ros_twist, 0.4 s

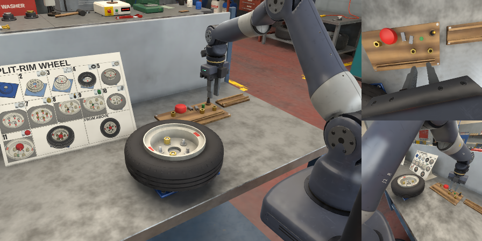R 626 -50 101, -1 0 -100, 16 -99 0, 26. Base. Camera -202 661 573, 73 -49 -48, -55 -83 2

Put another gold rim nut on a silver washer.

twist: {linear: {x: 0.050, y: -0.070, z: -0.090}, angular: {x: 0.00, y: 0.00, z: 0.29}}
gripper: {position: 0.026}
cmd_vel: {linear: {x: 0.000, y: 0.000}, angular: {z: 0.000}}
